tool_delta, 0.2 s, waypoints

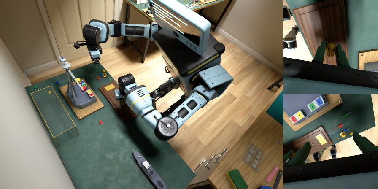R -174 694 712, 0 100 0, -41 0 91, 110. L 24 822 529, 0 100 0, -97 0 -25, 26. Base. Camera 889, 13 80 59, 99 -17 0

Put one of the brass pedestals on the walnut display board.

R500500500 L495493499500500487474 B500500500
